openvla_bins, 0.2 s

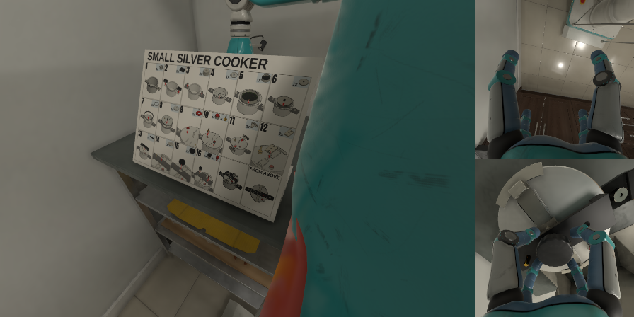R 8 -252 538, 0 79 61, -21 60 -77, 63, tips 0 -38 123, 38 0 123, 0 38 123, -38 0 123. L -344 257 -92, 0 79 61, 87 -31 40, 126, tips 0 73 123, 73 0 123, 0 -73 123, -73 0 123. Base. Head -60 38. Camera 295, 0 -79 -62

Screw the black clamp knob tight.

128 128 128 128 66 82 129 128 128 128 128 128 128 128 128 128 128 128 128 128 128 128 128 128 128 255 128 128 128 128 128 128 128 128 128 128 128 128 128 128 128 128 128
